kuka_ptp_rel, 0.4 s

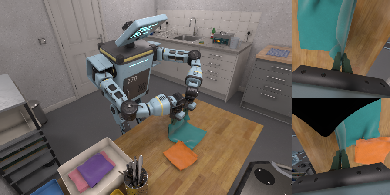R joints 79 10 -79 80 73 -95 -24, 446 -9 899, -14 1 -99, 99 2 -14, 5. L joints 103 29 -116 94 96 -67 -27, 437 152 881, -15 0 -99, -99 -2 15, 6. Torso joints 495. Base. Camera 917 -710 1651, -61 58 -54, 71 70 -4

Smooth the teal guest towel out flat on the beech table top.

R: PTP_REL {A1 0.03, A2 0.01, A3 0.04, A4 0.08, A5 0.02, A6 -0.07, A7 0.06}
R: GRIP(5.3)
L: PTP_REL {A1 0.08, A2 0.08, A3 0.06, A4 0.08, A5 0.03, A6 -0.09, A7 -0.01}
L: GRIP(5.8)
